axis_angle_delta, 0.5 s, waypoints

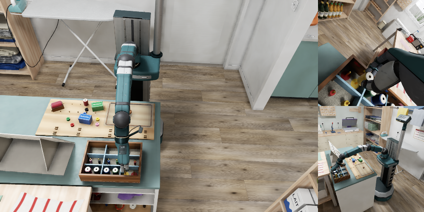R 839 81 93, 0 0 -100, 100 8 0, 20, tips 16 28 124, 21 63 126, 4 64 125. Base. Camera 1402 212 1133, -68 0 -73, -5 100 6

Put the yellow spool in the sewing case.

position: 0.3 -0.2 -0.6; gripper: 0.6; thumb: 0.2 1.2 -0.3; index: -0.1 -0.8 -0.2; middle: 0.0 -0.2 -0.1
base: 0.0 0.0 0.0
